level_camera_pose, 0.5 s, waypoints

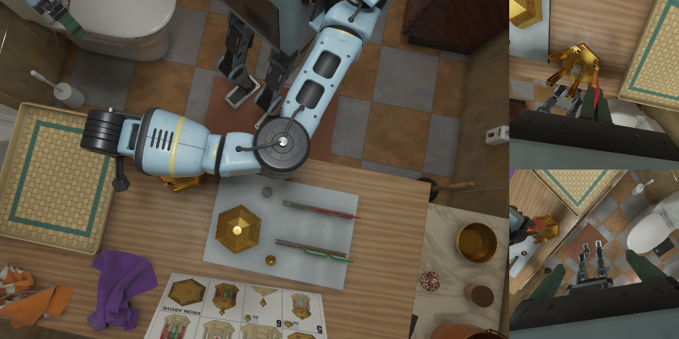R -359 600 360, 0 100 0, -73 0 68, 110. L -263 822 135, 0 100 0, -98 0 19, 3. Base. Camera 1028, 0 99 12, 100 0 0
R410650340500600500427500568110 L434705284500600500402500519003 B500500500

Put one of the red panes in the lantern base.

L434724284500600499402500519000
